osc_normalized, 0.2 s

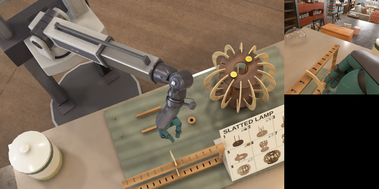R 776 141 1218, 50 -4 -86, -10 -100 -2, 9, tips 15 36 122, 23 60 122, 6 60 123, -9 31 78, -18 32 70. Base. Camera 1195 -48 2714, -39 12 -91, 57 81 -14

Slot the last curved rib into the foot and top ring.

[0.117, -0.167, -0.083, -0.014, -0.014, -0.177, 0.80, 0.000, 0.000, 0.000, 0.000, 0.000, 0.000, 0.000, 0.000, 0.000, 0.000, 0.000, 0.000, 0.000, 0.000, 0.000, 0.000, 0.000, 0.000]
